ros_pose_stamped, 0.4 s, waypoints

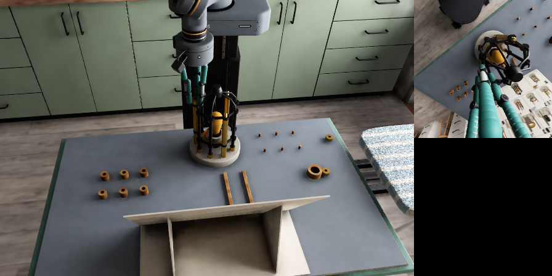R 430 -63 219, 0 0 -100, -24 97 0, 24. Base. Camera 1279 -61 863, -72 3 -69, 3 100 1
pose: {position: {x: 0.4299, y: -0.0634, z: 0.2195}, orientation: {x: -0.119, y: 0.993, z: 0.001, w: 0.001}}
gripper: {position: 0.0237}
base: {forward: 0.0000, left: 0.0000, turn_left: 0.000}

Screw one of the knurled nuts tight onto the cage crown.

pose: {position: {x: 0.4302, y: -0.0637, z: 0.2187}, orientation: {x: -0.122, y: 0.993, z: 0.001, w: 0.001}}
gripper: {position: 0.0389}
base: {forward: 0.0000, left: -0.0004, turn_left: 0.000}
